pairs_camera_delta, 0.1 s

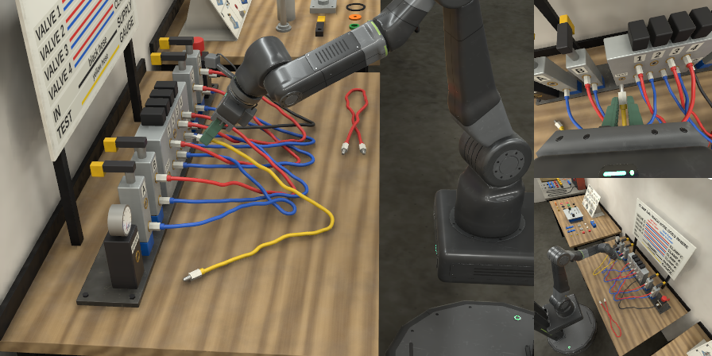R -121 -87 1701, -56 61 56, 23 -53 81, 15. Base. Camera 1025, -5 -84 -54

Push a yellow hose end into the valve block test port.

position x=-20 y=+28 z=+30 rotation rx=-0.6 ry=-3.8 rz=-5.5 grip=-15 | base forward=+0 left=+0 turn_left=+0.0
